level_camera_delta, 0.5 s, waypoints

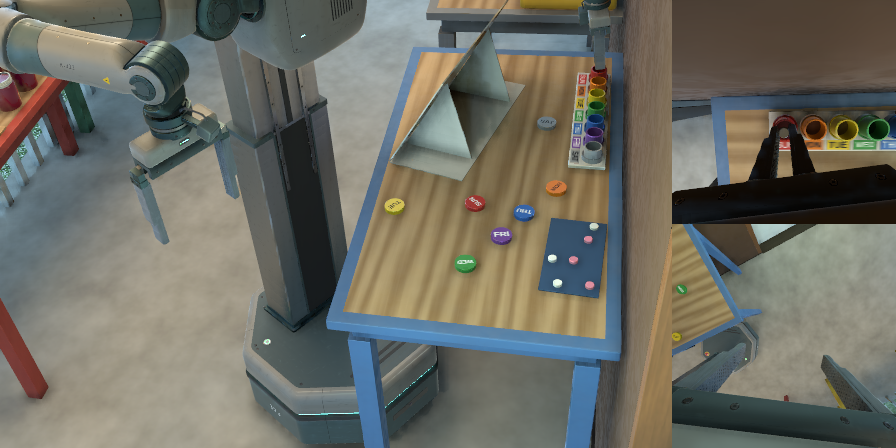R -321 897 1040, 0 100 0, -74 0 -68, 128. L 535 1289 1947, 12 99 -1, -12 0 -99, 16. Base. Camera 1356, -8 67 74, 99 11 0

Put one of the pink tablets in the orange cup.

R500500500500500500500 L501505499500500499510 B500500500
